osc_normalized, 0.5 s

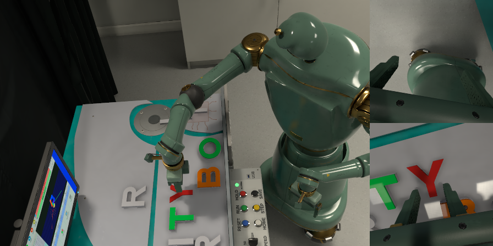R 664 -132 867, -1 0 -100, -71 -71 1, 42. L 282 146 537, 0 0 -100, 0 -100 0, 110. Camera 1076 525 2056, -39 -53 -75, -71 69 -12

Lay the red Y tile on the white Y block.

[0.040, -0.010, -0.013, 0.000, 0.000, 0.000, 0.24, 0.000, 0.000, 0.000, 0.000, 0.000, 0.000, -1.00]
